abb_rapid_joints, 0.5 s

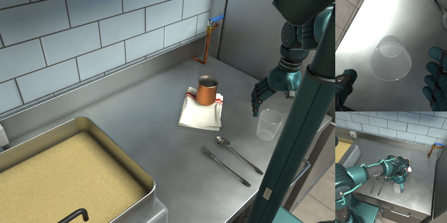R joints -55 8 113 0 58 -74, 270 352 129, 0 0 -100, -62 78 0, 101, tips 0 -60 145, 35 59 147, 12 59 147, -12 59 146, -35 59 147. Camera -486 67 697, 54 55 -64, 73 -68 4
MoveAbsJ [-54.6,8.4,113.3,-0.2,58.2,-73.8], vmax, fine, tool0;
g_MoveTo 100.8;
Set_thumb [0.0,-60.4,144.6];
Set_index [34.5,58.5,146.6];
Set_middle [11.5,58.6,146.6];
Set_ring [-11.5,58.7,146.3];
Set_little [-34.5,58.6,146.9];

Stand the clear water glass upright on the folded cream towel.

MoveAbsJ [-54.4,9.1,114.6,-0.4,56.3,-73.8], vmax, fine, tool0;
g_MoveTo 88.2;
Set_thumb [0.0,-52.4,144.6];
Set_index [34.5,51.5,146.6];
Set_middle [11.5,51.6,146.6];
Set_ring [-11.5,50.7,146.3];
Set_little [-34.5,52.6,146.9];
